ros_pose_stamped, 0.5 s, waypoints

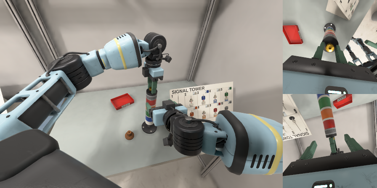R 484 116 302, 76 56 -34, -59 80 -1, 90. L 568 181 309, 0 -1 -100, -72 -69 0, 35. Base. Head 25 37. Camera 134 37 621, 72 34 -61, 42 -91 0
right_pose: {position: {x: 0.4839, y: 0.1157, z: 0.3023}, orientation: {x: -0.259, y: 0.777, z: 0.176, w: 0.546}}
right_gripper: {position: 0.0897}
left_pose: {position: {x: 0.5685, y: 0.1815, z: 0.3093}, orientation: {x: 0.920, y: -0.392, z: 0.001, w: 0.003}}
left_gripper: {position: 0.0349}
base: {forward: 0.0000, left: 0.0000, turn_left: 0.000}
head: {pan: 0.434, tilt: 0.650}

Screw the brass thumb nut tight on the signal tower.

right_pose: {position: {x: 0.4838, y: 0.1157, z: 0.3025}, orientation: {x: -0.259, y: 0.777, z: 0.176, w: 0.546}}
left_pose: {position: {x: 0.5687, y: 0.1814, z: 0.3095}, orientation: {x: 0.795, y: -0.607, z: 0.001, w: 0.003}}
left_gripper: {position: 0.0000}
base: {forward: 0.0001, left: -0.0001, turn_left: 0.000}
head: {pan: 0.432, tilt: 0.650}
